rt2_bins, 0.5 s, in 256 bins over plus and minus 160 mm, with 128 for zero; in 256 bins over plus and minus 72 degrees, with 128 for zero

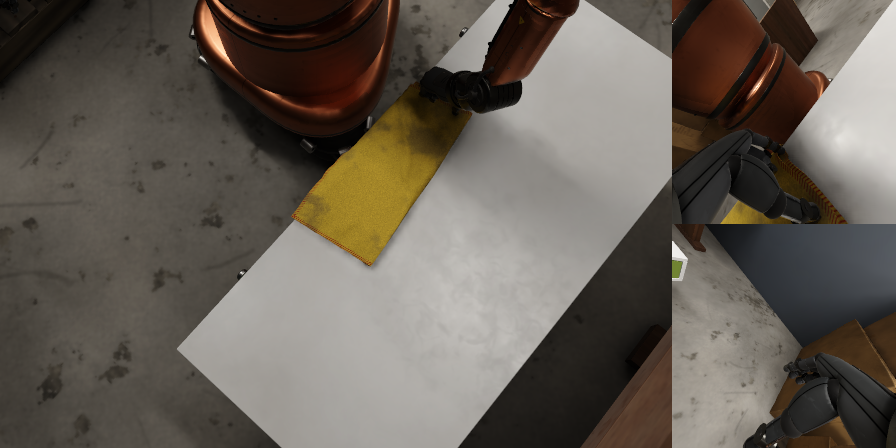R 427 -169 709, -1 0 -100, 100 0 -1, 81, tips 13 -10 103, 18 89 104, 3 90 105, -11 90 102. L 43 412 462, 0 2 -100, 6 100 2, 48, tips 13 2 104, 13 -80 106, 6 -36 62, -9 -34 56. Camera 595 685 1678, -18 -20 -96, -66 75 -3

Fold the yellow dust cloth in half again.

0 128 128 128 128 128 128 0 128 128 128 128 128 128 128 128 128 128 128 128 128 128 129 131 129 128 114 128 128 128 128 128 128 128 128 128 128 128 128
